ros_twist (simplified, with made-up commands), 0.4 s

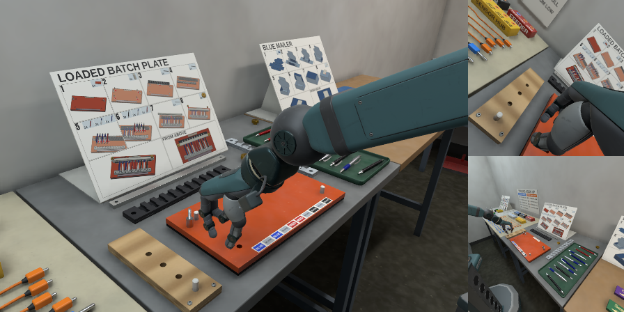R 237 -360 84, -1 -1 -100, 42 -91 0, 11, tips 15 29 124, 15 65 125, 6 43 74. Base. Camera 436 96 460, -39 -82 -42, -91 41 5

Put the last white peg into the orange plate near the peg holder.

twist: {linear: {x: 0.080, y: 0.045, z: -0.031}, angular: {x: -0.01, y: 0.00, z: 0.22}}
gripper: {position: 0.011}
thumb: {thumb_x: 0.000, thumb_y: 0.000, thumb_z: 0.000}
index: {index_x: 0.000, index_y: 0.000, index_z: 0.000}
middle: {middle_x: 0.000, middle_y: 0.000, middle_z: 0.000}
cmd_vel: {linear: {x: 0.000, y: 0.000}, angular: {z: 0.000}}
